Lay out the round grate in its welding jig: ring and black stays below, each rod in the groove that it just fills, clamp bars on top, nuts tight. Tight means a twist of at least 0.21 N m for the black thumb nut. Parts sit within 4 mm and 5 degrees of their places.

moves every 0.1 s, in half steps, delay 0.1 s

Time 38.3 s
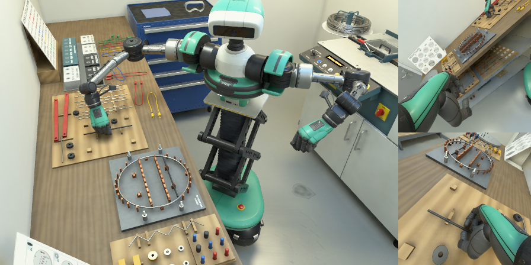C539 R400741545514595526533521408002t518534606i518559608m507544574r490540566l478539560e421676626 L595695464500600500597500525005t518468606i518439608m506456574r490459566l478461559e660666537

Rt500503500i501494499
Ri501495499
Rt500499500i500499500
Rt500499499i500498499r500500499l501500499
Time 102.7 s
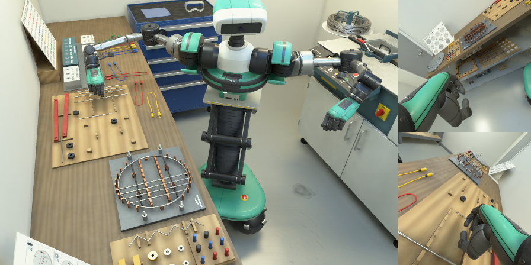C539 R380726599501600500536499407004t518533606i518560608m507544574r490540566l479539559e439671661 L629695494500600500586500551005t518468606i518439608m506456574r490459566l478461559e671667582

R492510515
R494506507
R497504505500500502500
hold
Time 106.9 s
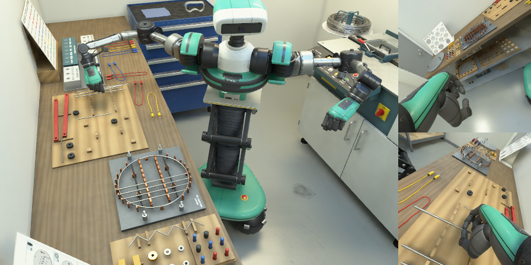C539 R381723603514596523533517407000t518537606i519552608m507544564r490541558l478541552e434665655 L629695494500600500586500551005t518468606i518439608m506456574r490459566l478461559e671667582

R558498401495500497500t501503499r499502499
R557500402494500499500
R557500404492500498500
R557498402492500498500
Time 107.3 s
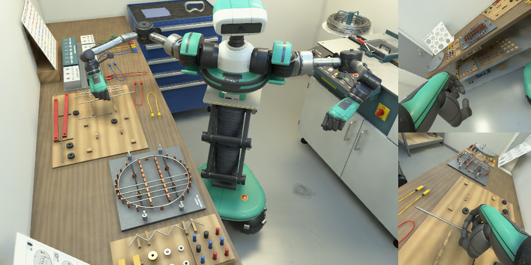C539 R395722579516597519534513407000t518537606i519552608m507545563r490543556l478541551e431665652 L629695494500600500586500551005t518468606i518439608m506456574r490459566l478461559e671667582

R556498402493500496500
R556498402493502496500e475514466
R556500402492502498500
R557498402492500498500
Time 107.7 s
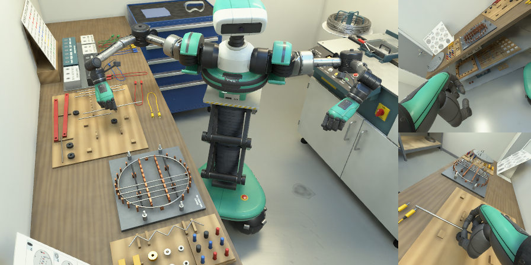C539 R406722561518597516534509406000t518537606i519552608m507545563r490543556l478542551e427667647 L629695494500600500586500551005t518468606i518439608m506456574r490459566l478461559e671666582

R557500402494500499500
R556498402494500499500
R557498404494500499500
R555498404492500498500
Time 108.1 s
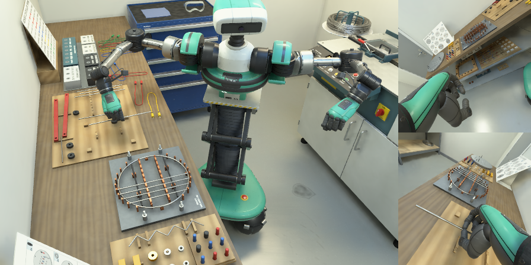C539 R418722540519597512534505406000t518537606i519552608m507545563r490543556l478542551e422668636 L629695494500600500586500551005t518468606i518439608m506456574r490459566l478461559e671666582

R556500402492500498500
R556500402492502498500
R557498402494502499500
R555498404494500499500
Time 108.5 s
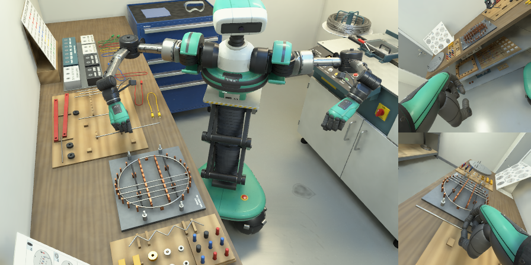C539 R431722519521598507534500406000t518537606i519552608m507545563r490543556l478542551e417671620 L629695494500600500586500551005t518468606i518439608m506456574r490459566l478461559e671666582

R556500402492500498500
R556500402492500498500
R556500402492502498500
R553504404494502499500e515506409
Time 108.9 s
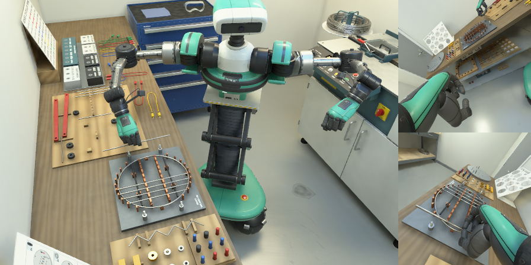C539 R445722495523597503534495406000t518537606i519552608m507545563r490543556l478542551e417675596 L629695494500600500586500551005t518468606i518439608m506456574r490459566l478461559e671666582

R550518409494500501500e520508414
R546530418494500501500
R535534438494502499500
R522530460
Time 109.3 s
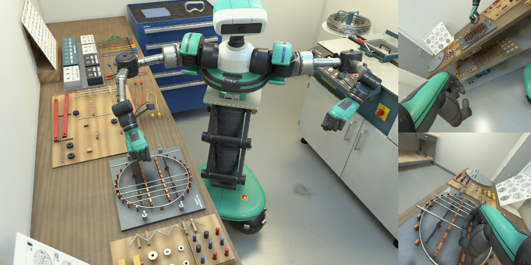C539 R454726478524597500534492406000t518537606i519552608m507545563r490543556l478542551e421677583 L629695494500600500586500551005t518468606i518439608m506456574r490459566l478461559e671667582

R509522478496500501500
R505516487
R502510490
R503504495
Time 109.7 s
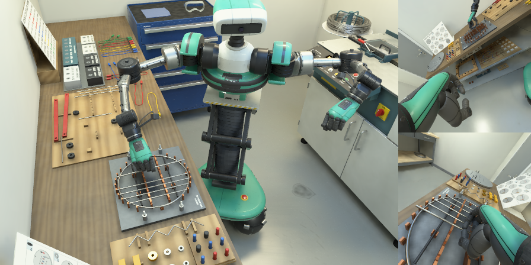C539 R458731471524597498534490406000t518537606i519552608m507545563r490543556l478542551e424680577 L629695494500600500586500551005t518468606i518439608m506456574r490459566l478461559e671667582

hold
R500500500
hold
hold
hold
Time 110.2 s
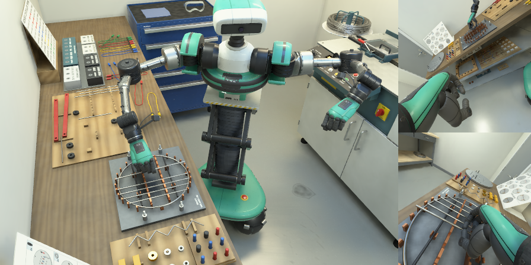C539 R458732471524597498534490406000t518537606i519552608m507545563r490543556l478542551e424680576 L629695494500600500586500551005t518468606i518439608m506456574r490459566l478461559e671667582

R502506492500502500500
R506514485500504500500
R505520489
R503522495500502500500
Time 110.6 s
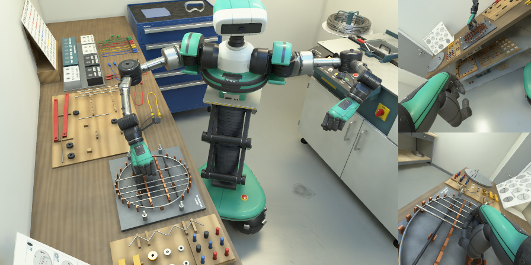C539 R459734469524597498532490406000t518537606i519552608m507545563r490543556l478542551e425681574 L629695494500600500586500551005t518468606i518439608m506456574r490459566l478461559e671667582

R500518498
R500514500
R500508502
R500504502t500502499
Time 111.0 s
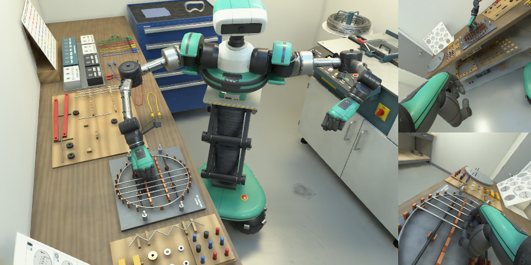C539 R459737468524597498531490406000t518537606i519552608m507545563r490543556l478542551e425682574 L629695494500600500586500551005t518468606i518439608m506456574r490459566l478461559e671667582

R500502500t500501500i500499499
Rt500499500i500501500
Rt500498500
Rt500497500i500502500
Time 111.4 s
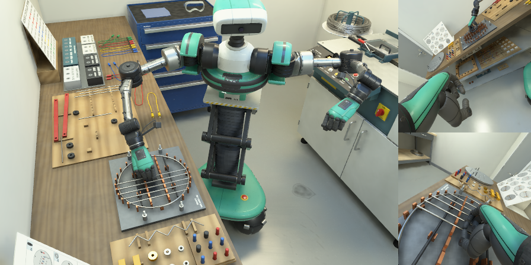C539 R459738468524597497531490406000t518536606i519553608m507545563r490543556l478542551e425682574 L629695494500600500586500551005t518468606i518439608m506456574r490459566l478461559e671667582

Rt500496500i499506500m500500502r500499501l500499501
Rt500496500i499508500m500499505r500498504l500499504
Rt500499500m500500506r500499504l500499503
Rm499500506r501497504l501498504
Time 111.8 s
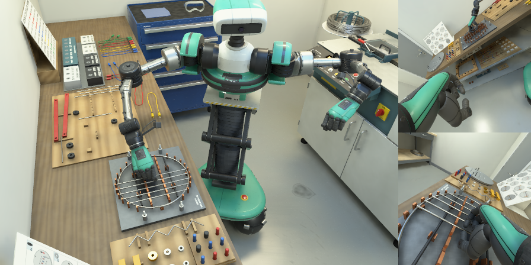C539 R459738468524597497531490406005t518532606i518560608m507544567r490541560l478540554e425682574 L629695494500600500586500551005t518468606i518439608m506456574r490459566l478461559e671667582

Rm499500506r500499506l501498503
Rm500499505l501499503
Rm500499503
Rl500500502
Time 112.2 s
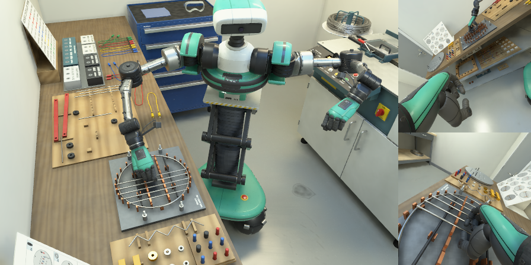C539 R459738468524597497531490406004t518533606i518561608m506543574r490540565l478539558e425682574 L629695494500600500586500551005t518468606i518439608m506456574r490459566l478461559e671667582

Rr500500501
hold
R500496500
R500484502
R497466503
R493440513
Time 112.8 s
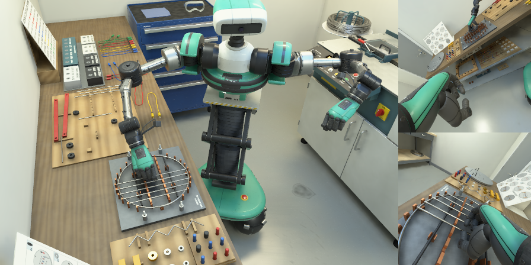C539 R459736469524597497531490406004t518533606i518561608m506543574r490540566l478539559e425682574 L629695494500600500586500551005t518468606i518439608m506456574r490459566l478461559e671667582

R486424525500500502500e483466527
R469438552501500504500
R455464578501500504500
R448488593501498504500
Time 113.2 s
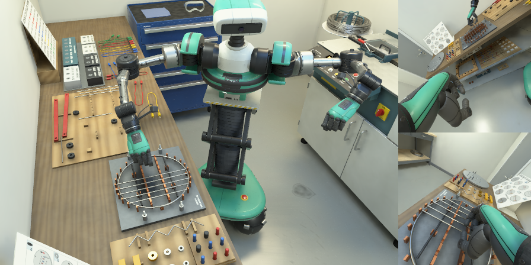C539 R453722479521598497531490405004t518533606i518561608m506543574r490540566l478539559e420675586 L629695494500600500586500551005t518468606i518439608m506456574r490459566l478461559e671667582

R445498596501498504500
R445500594
R445502594503498503500
R445502594503498505500
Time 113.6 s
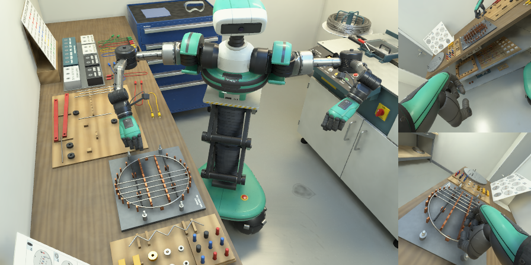C539 R443722497519598497532491406004t518533606i518561608m506543574r490540566l478539559e416674601 L629695494500600500586500551005t518468606i518439608m506456574r490459566l478461559e671667582

R445500594
R445502596501498502500
R443502596501498504500
R443502596503498505500
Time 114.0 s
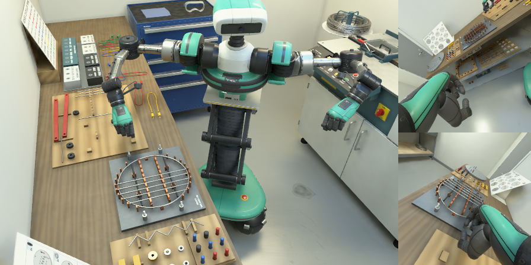C539 R431722517516599497533492406004t518533606i518561608m506543574r490540566l478539559e417671621 L629695494500600500586500551005t518468606i518439608m506456574r490459566l478461559e671667582

R445502594e525490578
R445502594501500502500e528496572
R445500594501500504500e533496571
R445500594503498505500e534496565
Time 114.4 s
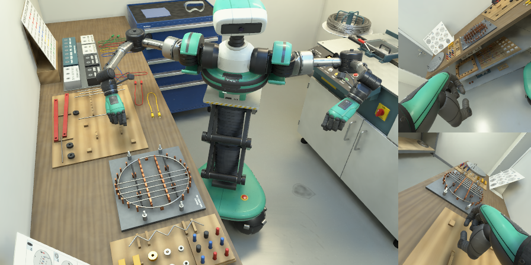C539 R419722537513599498533494406004t518533606i518561608m506543574r490540566l478539559e423669638 L629695494500600500586500551005t518468606i518439608m506456574r490459566l478461559e671667582

R445502594503498505500
R443500594
R443500594501500504500
R445500594
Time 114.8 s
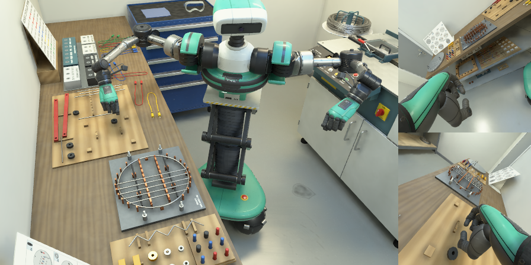C539 R407722557509600498534495406004t518533606i518561608m506543574r490540566l478539559e430668651 L629695494500600500586500551005t518468606i518439608m506456574r490459566l478461559e671667582

R445502594503498505500
R445500594
R446500592501498504500
R446500592501500504500
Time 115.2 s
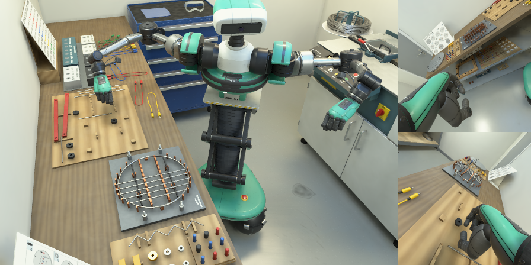C539 R395722577506600499535497406004t518533606i518561608m506543574r490540566l478539559e437668659 L629695494500600500586500551005t518468606i518439608m506456574r490459566l478461559e671667582

R445502594503500505500
R445502594
R446506592501500504500
R450514585501500504500
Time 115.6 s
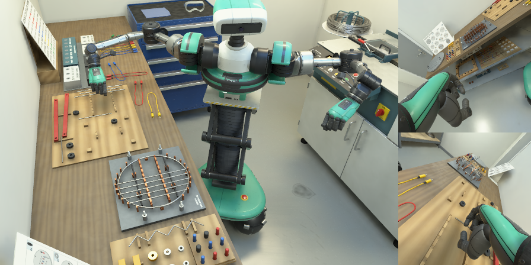C539 R383722597503600499535498406004t518533606i518561608m506543574r490540566l478539559e440669662 L629695494500600500586500551005t518468606i518439608m506456574r490459566l478461559e671667582

R454522576501498504500
R467526556
R477522538501500502500
R487516522
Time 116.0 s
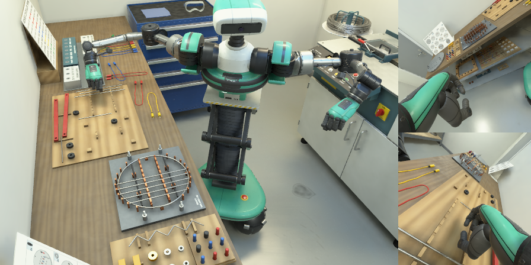C539 R374727613501600499536499407004t518533606i518561608m506543574r490540566l478539559e439671661 L629695494500600500586500551005t518468606i518439608m506456574r490459566l478461559e671667582

R491510512
R494506509
R497502505502500500500
hold
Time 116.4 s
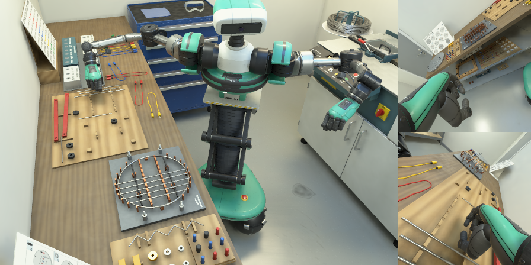C539 R373729615500600499536499407004t518533606i518561608m506543574r490540566l478539559e438672661 L629695494500600500586500551005t518468606i518439608m506456574r490459566l478461559e671667582

R500500500
hold
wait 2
R497506512509502496500
R494514525518502492500
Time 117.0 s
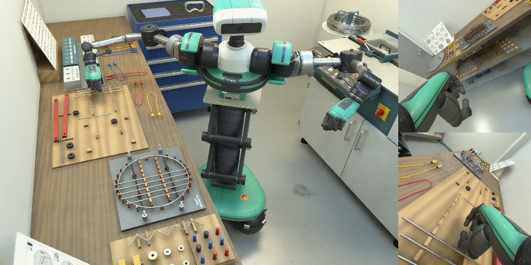C539 R372729616501600503535502406004t518533606i518561608m506543574r490540566l478539559e438671660 L629695494500600500586500551005t518468606i518439608m506456574r490459566l478461559e671667582

R494522536525504487500
R493530537530506486500
R493534529527504488500
R494536515521502490500
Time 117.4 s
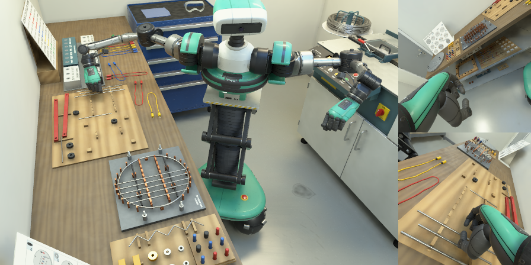C539 R372734623510598520533515407004t518533606i518561608m506543574r490540566l478539559e434669656 L629695494500600500586500551005t518468606i518439608m506456574r490459566l478461559e671667582

R497528505512502494500
R500518502
R502512500
R500508500
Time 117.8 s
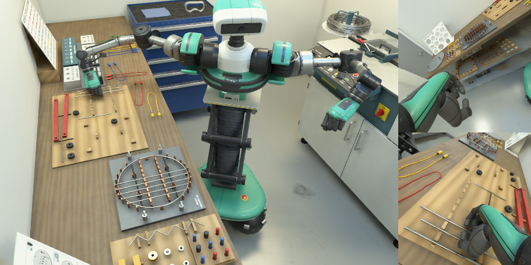C539 R371740625514595526533521408004t518533606i518561608m506543574r490540566l478539559e431670652 L629695494500600500586500551005t518468606i518439608m506456574r490459566l478461559e671667582

hold
hold
Rt500502500i500497499
Rt500504501i500495500
Rt500504500i500495500
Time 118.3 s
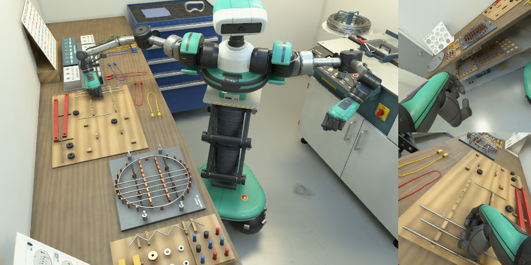C539 R371741625514596526533521408002t518534606i518560608m506543574r490540566l478539559e431670652 L629695494500600500586500551005t518468606i518439608m506456574r490459566l478461559e671667582

Ri501495500
Rt500502500i501495500
Ri501495499
Rt500502500i499500500
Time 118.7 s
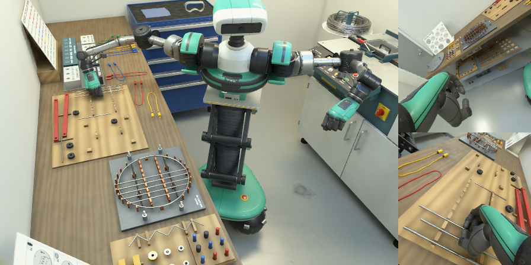C539 R371741625514596526533521408000t518538606i519554609m506543574r490540566l478539559e431670652 L629695494500600500586500551005t518468606i518439608m506456574r490459566l478461559e671667582

Rt500499499i500498499
Rt500501498i500496498m500500498r500500498l501501499
R500500500i501495497m500500497r500500497l501501497
Rt500503498i501495497m500500497
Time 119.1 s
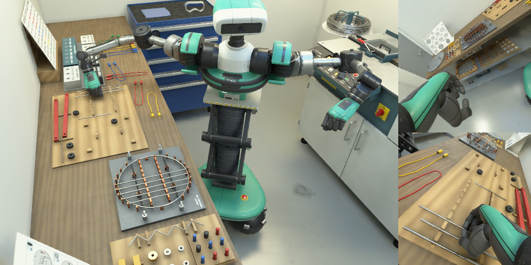C539 R371740625513596526533521408000t518538606i519554608m506543573r490540566l478539559e431670652 L629695494500600500586500551005t518468606i518439608m506456574r490459566l478461559e671667582

Rm500500497r500500497
Rm500500497r500500497l501500498
Rm500500497l501501498
Rt500503499i500497499m500500497r500500497l500501498
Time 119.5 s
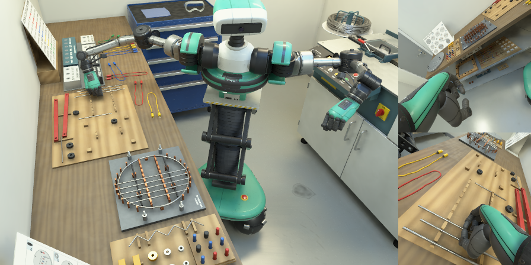C539 R371740625513596526533521408000t518538605i519552607m506543569r490540562l479540556e431670652 L629695494500600500586500551005t518468606i518439608m506456574r490459566l478461559e671667582

R500498502m500500497l500501498
R500484502r500501498
R502466500
R506436493498500500500i501496498m500501499r500501499l500501499
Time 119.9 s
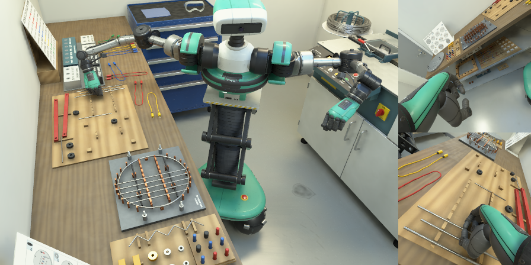C539 R371739625514595526533521408000t518538606i519553608m506544566r490540559l479541553e431670652 L629695494500600500586500551005t518468606i518439608m506456574r490459566l478461559e671667582

R510414482496500499500
R527426455495500497500t501504499m500501498r500501498
R541454427495500497500
R549478411
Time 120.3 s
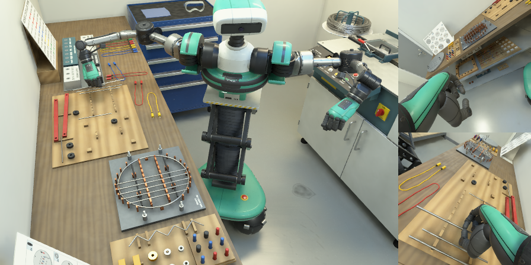C539 R374725620514596524533518407000t518538606i519552608m506544565r490541558l478542552e434666655 L629695494500600500586500551005t518468606i518439608m506456574r490459566l478461559e671667582

R553492404495500497500
R555498404493500496500
R555498404492500498500
R555498404494502499500
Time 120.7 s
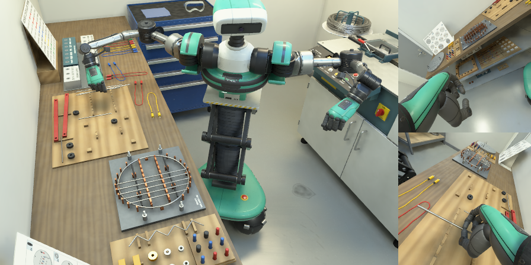C539 R385722601516597521534515407000t518538606i519552608m506545564r490542557l478542552e435665657 L629695494500600500586500551005t518468606i518439608m506456574r490459566l478461559e671667582

R556500402494502499500
R556500402493500496500
R555500404493500496500
R555500404492500498500
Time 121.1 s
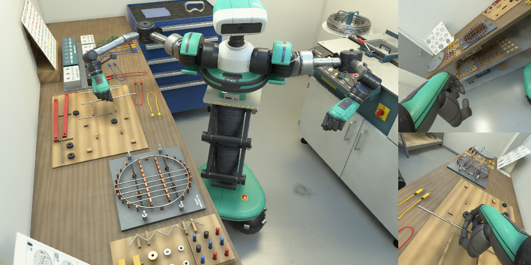C539 R399722577517597517533510406000t518538606i519552608m506545564r490542557l478542552e432666653 L629695494500600500586500551005t518468606i518439608m506456574r490459566l478461559e671667582

R555498404494500499500
R555498404494500499500
R555500404492500498500
R555500406492502498500
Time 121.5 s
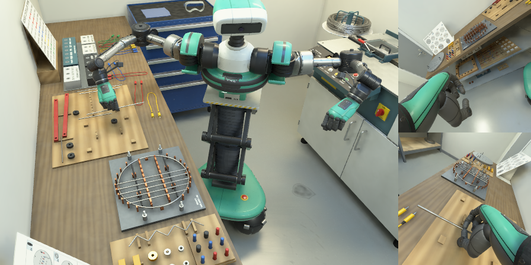C539 R409722559518597514534507406000t518538606i519552608m506545564r490542557l478542552e428666647 L629695494500600500586500551005t518468606i518439608m506456574r490459566l478461559e671667582

R553498405494502499500
R553498404494500499500
R555498404492500498500
R555498404492500498500
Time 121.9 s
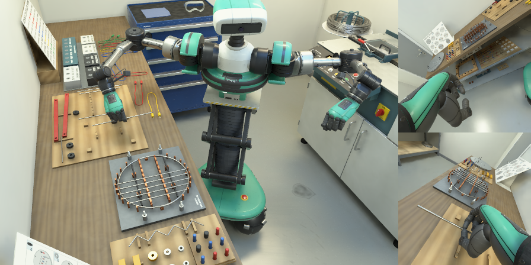C539 R422722536520598509533502406000t518538606i519552608m506545564r490542557l478542552e420668633 L629695494500600500586500551005t518468606i518439608m506456574r490459566l478461559e671667582

R555498406494500499500
R553498404494502499500
R553500404494502499500
R553500404492500498500
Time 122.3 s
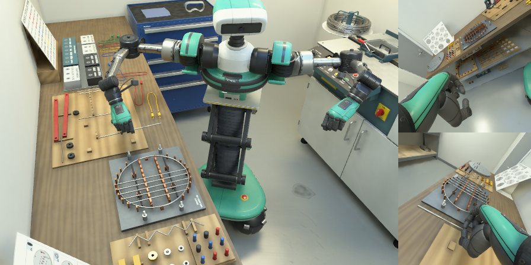C539 R433722518521598506533499406000t518538606i519552608m506545564r490542557l478542552e417671620 L629695494500600500586500551005t518468606i518439608m506456574r490459566l478461559e671667582

R553500405492500498500
R553502405494502499500e503512417
R553506405494502499500e508506412
R549518411492500500500e513510417
